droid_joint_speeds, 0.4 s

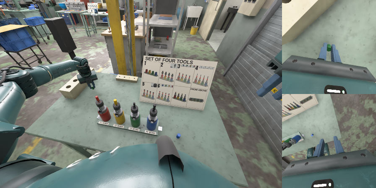R joints 114 67 -90 109 -74 107 -129, 393 -323 1103, 0 -1 -100, -12 -99 1, 31. L joints 76 50 -92 52 -96 68 -136, 573 484 828, 12 10 -99, 64 -77 0, 14. Torso joints 388. Base. Head 12 46. Camera 108 17 1317, 68 14 -72, 21 -98 0

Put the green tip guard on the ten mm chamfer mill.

[0.00, 0.00, 0.00, 0.00, 0.00, 0.00, 0.00, 0.72, 0.22, 0.32, -0.02, 1.07, -0.19, 0.30, 0.74, 0.93, 0.000, 0.000, 0.000, 0.000, 0.00, 0.00]
